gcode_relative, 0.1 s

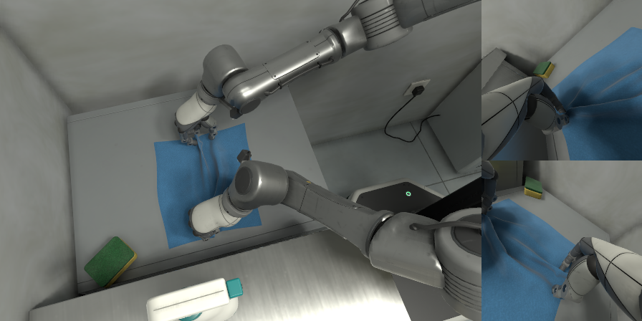R 655 -380 728, -13 8 -99, 99 1 -13, 17, tips 14 26 134, 17 71 135, 7 47 80, -11 44 71. L 680 -152 725, -2 8 -100, -100 -2 2, 0, tips 18 -44 133, 18 -59 134, 7 -48 68, -11 -46 61. Camera 666 41 1504, -11 -40 -91, -97 26 1

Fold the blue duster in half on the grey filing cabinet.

T1 G91 G1 X1.3 Y0.0 Z-0.9 A0.1 B-1.5 C0.0 S20.2
T1 M100 (index) 0.1 1.2 -0.3
T2 G91 G1 X0.1 Y0.1 Z0.0
